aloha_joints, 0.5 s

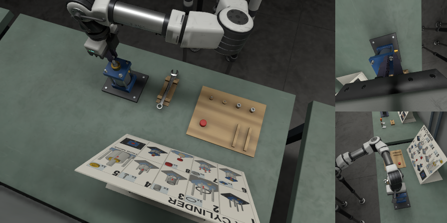R joints -21 99 79 102 78 99 9, 661 -251 139, 0 0 -100, -100 3 0, 12. Torso joints 605. Base. Camera 970 97 747, -29 -16 -94, -35 94 -5
[-0.367, 1.732, 1.376, 1.781, 1.369, 1.730, 0.156, 0.11, 0.605, 0.000, 0.000, 0.000]

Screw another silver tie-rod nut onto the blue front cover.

[-0.367, 1.744, 1.386, 1.782, 1.363, 1.711, 1.272, 0.00, 0.605, 0.000, 0.000, 0.000]
